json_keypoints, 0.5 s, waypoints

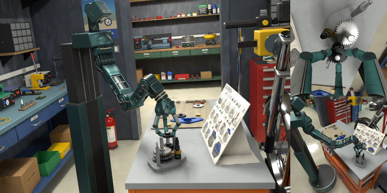R 601 -245 126, 0 0 -100, -100 -6 0, 43, tips 0 -30 150, 24 14 150, -28 16 151. Base. Camera 1264 -1413 633, -53 81 -24, 85 53 -9
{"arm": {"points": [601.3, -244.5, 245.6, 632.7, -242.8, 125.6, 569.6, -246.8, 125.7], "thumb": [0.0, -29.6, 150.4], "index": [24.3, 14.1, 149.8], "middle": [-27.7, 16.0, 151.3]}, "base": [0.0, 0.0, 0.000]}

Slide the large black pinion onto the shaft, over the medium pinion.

{"arm": {"points": [598.6, -246.2, 212.8, 621.9, -243.8, 92.8, 574.8, -247.4, 92.8], "thumb": [0.0, -12.7, 143.0], "index": [3.8, 2.0, 139.0], "middle": [-2.8, 1.6, 138.1]}}
